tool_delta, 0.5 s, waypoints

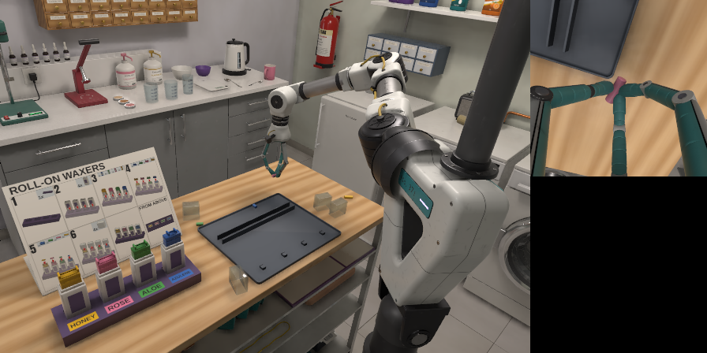R 82 710 1278, 0 100 0, -51 0 86, 4, tips 0 -14 199, 5 4 199, -4 4 200. Base. Camera 811, 3 49 87, 100 -6 0

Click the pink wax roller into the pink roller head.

R685425426500501496496t500510497i489493495m512492494 B500500500
